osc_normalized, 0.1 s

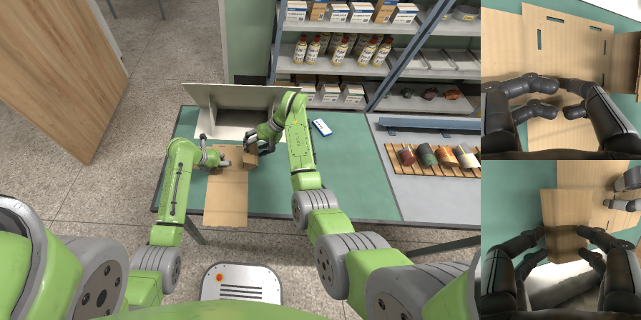R 576 -19 922, -2 42 -91, -4 91 42, 40, tips 18 -28 146, 18 28 146, -18 33 147, -18 -28 146. L 528 115 876, 39 -35 -85, 1 -93 38, 0, tips 0 0 146, 18 -11 108, -18 -11 108, -18 11 108. Base. Head 4 58. Camera 99 4 1597, 53 4 -85, 7 -100 0

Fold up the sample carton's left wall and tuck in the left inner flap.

[0.000, 0.018, -0.002, -0.042, -0.003, 0.000, 0.37, 0.000, 0.000, 0.000, 0.000, 0.000, 0.000, 0.000, 0.000, 0.000, 0.000, 0.000, 0.000, 0.000, 0.000, 0.000, 0.000, 0.000, 0.000, 1.00, 0.000, 0.000, 0.000, 0.000, 0.000, 0.000, 0.000, 0.000, 0.000, 0.000, 0.000, 0.000, 0.000, 0.000, 0.000, 0.000, 0.000]
